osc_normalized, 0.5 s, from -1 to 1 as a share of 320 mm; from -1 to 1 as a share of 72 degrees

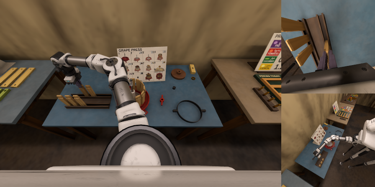R 713 448 908, -1 0 -100, 100 0 -1, 7. Base. Head 0 54. Camera 243 0 1466, 58 0 -81, 0 -100 0

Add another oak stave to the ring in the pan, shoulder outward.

[0.126, -0.059, 0.128, -0.001, 0.001, -0.269, 1.00, 0.000, 0.000, 0.000, 0.000, 0.000]
